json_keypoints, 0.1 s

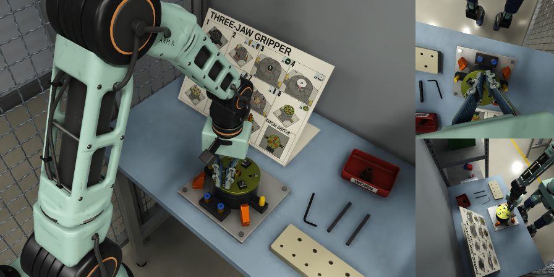R 413 28 106, 0 0 -100, -46 89 0, 9. Base. Camera -28 -317 867, 50 45 -74, 67 -74 1
{"arm": {"points": [413.6, 28.0, 226.2, 420.1, 15.6, 106.1, 406.8, 41.2, 106.2]}, "base": [0.0, 0.0, 0.000]}

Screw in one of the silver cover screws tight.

{"arm": {"points": [413.0, 28.7, 226.1, 426.7, 12.2, 106.0, 398.9, 46.0, 106.2]}, "base": [0.1, 0.0, 0.000]}
